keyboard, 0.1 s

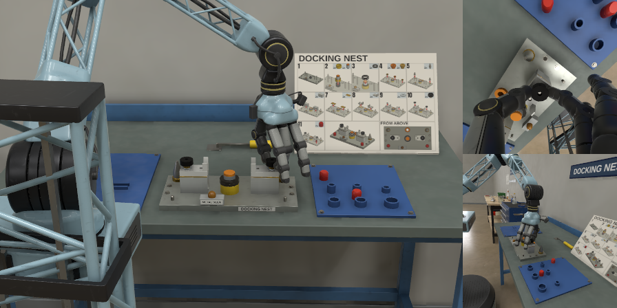R 94 652 1463, 0 100 0, 53 0 -85, 26, tips 0 -26 175, 30 95 176, 0 23 177, -30 95 176. Base. Camera 750, 0 40 92, 100 1 0

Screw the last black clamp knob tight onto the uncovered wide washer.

> e2 x15
